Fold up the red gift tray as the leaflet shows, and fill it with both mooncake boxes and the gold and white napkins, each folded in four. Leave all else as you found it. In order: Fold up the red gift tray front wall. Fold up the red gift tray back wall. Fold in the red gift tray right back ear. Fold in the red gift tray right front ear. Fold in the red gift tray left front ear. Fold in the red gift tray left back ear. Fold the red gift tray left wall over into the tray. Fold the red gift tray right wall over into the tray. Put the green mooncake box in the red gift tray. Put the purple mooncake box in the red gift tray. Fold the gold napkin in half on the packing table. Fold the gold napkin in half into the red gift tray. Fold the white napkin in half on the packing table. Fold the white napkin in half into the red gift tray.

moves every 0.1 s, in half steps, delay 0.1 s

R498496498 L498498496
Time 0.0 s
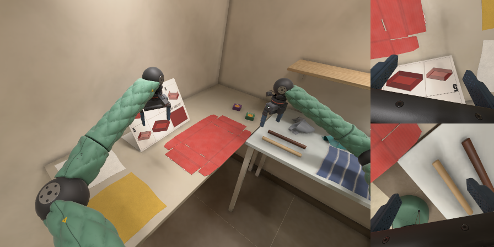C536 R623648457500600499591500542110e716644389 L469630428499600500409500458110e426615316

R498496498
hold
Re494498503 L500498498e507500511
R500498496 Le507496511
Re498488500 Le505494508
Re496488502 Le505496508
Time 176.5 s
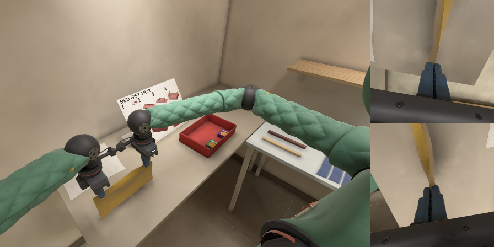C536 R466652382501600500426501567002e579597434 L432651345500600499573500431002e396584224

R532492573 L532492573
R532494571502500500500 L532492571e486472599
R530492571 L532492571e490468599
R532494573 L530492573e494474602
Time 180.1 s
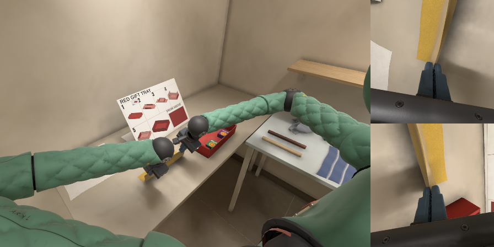C536 R501666416469590530433457561002e634605446 L468666380469590529566543438002e394576286

R528526474515500515500 L528524474515498517500
R530524476515500515500 L528526474515500515500
R530524476515500517500 L528524476515500515500
R528524474513500515500 L528524474513500515500e510528545
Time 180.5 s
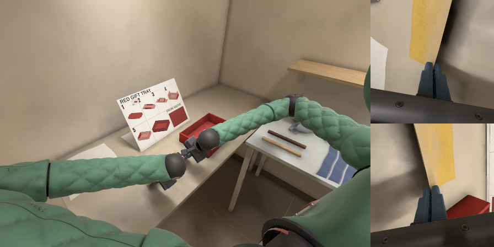C536 R507672412459583538438444555002e641611445 L473671375459583538561556444002e395581293

R528524474511500511500 L528524476509500513500
R528524476507500509500 L528524476507500509500
R528516476 L526518478
R526508478 L517508483
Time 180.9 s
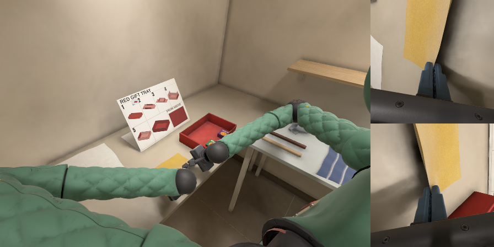C536 R512677407453577544443436552002e646618444 L478677370453577543556564448002e397587301

R517502485
hold
hold
hold
hold
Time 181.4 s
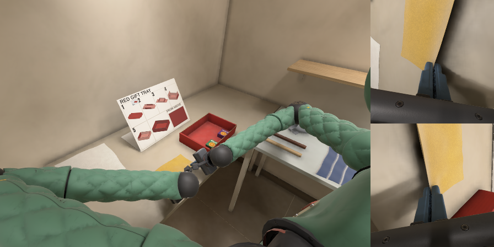C536 R515678404453577544443436552002e648620443 L480678368453577543556564448002e397589302

hold
hold
R502496498 L500498498
hold
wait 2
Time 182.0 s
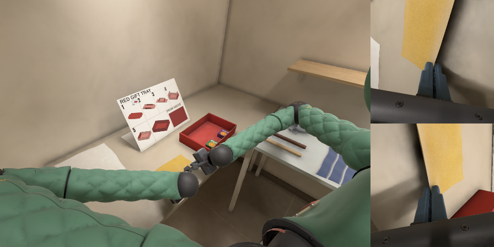C536 R515678404453577544443436552002e648620443 L480678368453577543556564448002e397589302

R506494498496500496514 L502494498494500496515
R508490497491500489530 L504490498489500489530
R511486493484500481500e485466509 L504486496483500483500
R511484489478500476523e479462508 L506482495480500478516
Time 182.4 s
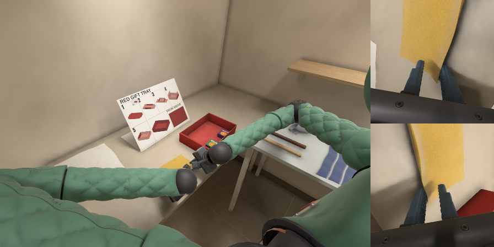C536 R515677404457581540440441554031e648619443 L480677368457581539559558444032e397588300

R511472489474502474500e481458510 L506472495476500474500
R513462489474502474500 L506462497474498472503
R513456491481506484500 L498456504480492474500e493466463
R509454493490514497506 L489456511488486479503e493468467
